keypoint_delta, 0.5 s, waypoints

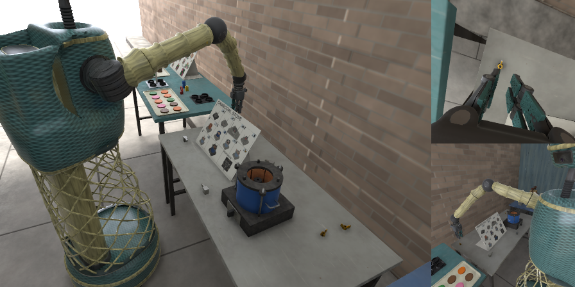R 167 770 1623, 0 100 -1, 45 -1 -89, 24. Base. Camera 892, 2 54 84, 100 -3 0

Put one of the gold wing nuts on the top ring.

R502538514503499503500500501 B500500500
